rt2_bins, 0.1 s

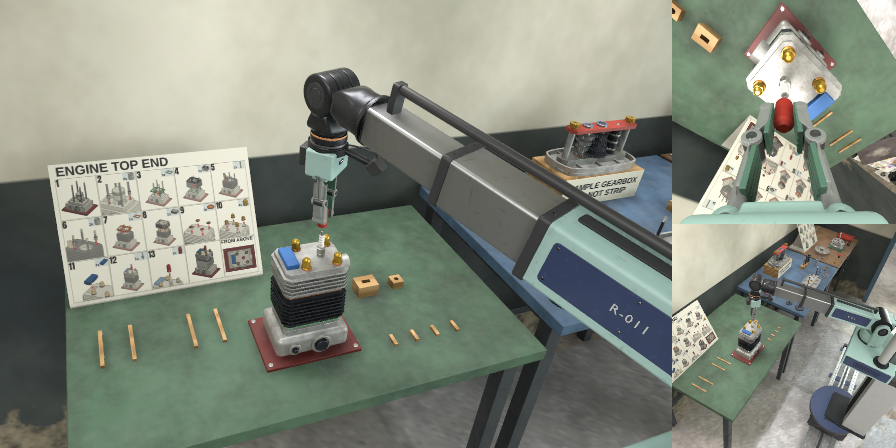R 721 259 301, 0 0 -100, -71 71 0, 18. Base. Camera -109 606 850, 77 -35 -54, -36 -93 8

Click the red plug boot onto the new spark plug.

0 128 128 124 128 128 128 236 128 128 128
